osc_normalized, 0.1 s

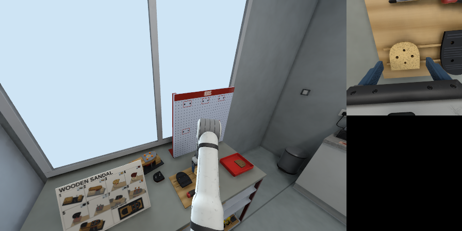R 521 -346 61, 0 -1 -100, -5 100 -1, 93. Base. Camera 7 112 843, 82 -38 -43, -42 -91 0

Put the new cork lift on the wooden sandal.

[0.002, -0.001, -0.054, 0.000, 0.000, 0.000, -0.68, 0.000, 0.000, 0.000]
